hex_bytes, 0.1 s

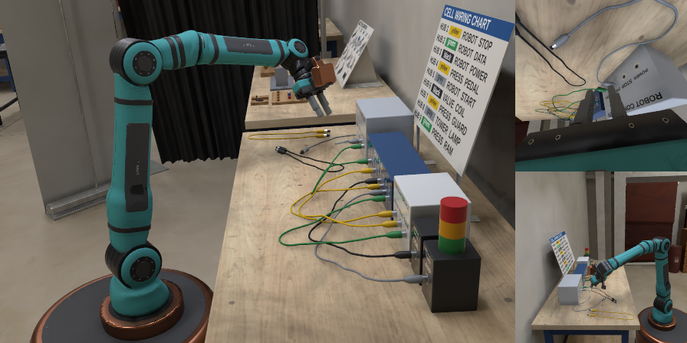R 175 479 1681, 38 78 -50, 80 0 60, 26. Base. Camera 608, -3 37 93, 100 8 0

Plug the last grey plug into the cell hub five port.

8508147CC87A8168A1C49800800800
